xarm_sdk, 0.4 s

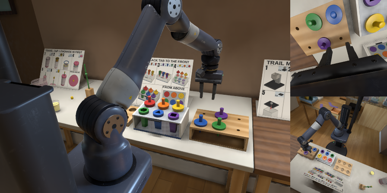R 556 -213 172, 0 0 -100, 0 100 0, 42. Base. Camera -326 -326 596, 81 39 -43, 41 -91 -6
arm.set_servo_cartesian([555.9, -213.2, 172.4, 179.7, 0.1, -179.8])
arm.set_gripper_position(324)
base.move(0.0, 0.0, 0.0)

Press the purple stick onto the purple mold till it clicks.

arm.set_servo_cartesian([560.7, -281.5, 148.3, 180.0, 0.0, -179.8])
